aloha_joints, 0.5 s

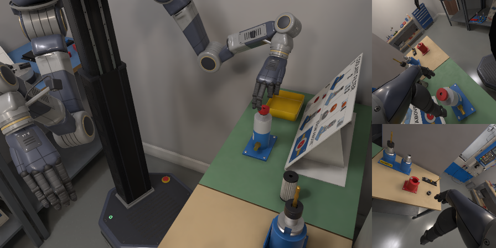R joints 24 37 18 109 14 -116 -32, 443 -392 330, 0 0 -100, 100 0 0, 96, tips 15 -12 123, 21 106 124, 4 106 125, -13 107 122, -28 104 102. L joints 34 34 -10 83 48 -115 -78, 463 283 220, -1 -1 -100, -28 96 0, 92, tips 15 6 124, 23 -100 125, 6 -101 125, -10 -40 66, -21 -39 60. Torso joints 714. Base. Camera 992 -455 838, -62 47 -63, 65 76 -7
[0.590, 0.598, -0.169, 1.447, 0.830, -2.009, -1.358, 0.95, 0.015, 0.006, 0.124, 0.023, -0.100, 0.125, 0.006, -0.101, 0.125, -0.010, -0.040, 0.066, -0.021, -0.039, 0.060, 0.423, 0.653, 0.313, 1.902, 0.248, -2.016, -0.556, 1.00, 0.015, -0.012, 0.123, 0.021, 0.106, 0.124, 0.004, 0.106, 0.125, -0.013, 0.107, 0.122, -0.028, 0.104, 0.102, 0.714, 0.000, 0.000, 0.000]

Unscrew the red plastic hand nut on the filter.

[0.637, 0.605, -0.225, 1.407, 0.857, -1.990, -1.412, 0.95, 0.015, 0.006, 0.124, 0.024, -0.100, 0.125, 0.006, -0.101, 0.125, -0.010, -0.040, 0.066, -0.021, -0.039, 0.060, 0.423, 0.653, 0.312, 1.902, 0.247, -2.016, -0.556, 1.00, 0.015, -0.012, 0.123, 0.021, 0.106, 0.124, 0.004, 0.106, 0.125, -0.013, 0.107, 0.122, -0.028, 0.104, 0.102, 0.714, 0.000, 0.000, 0.000]
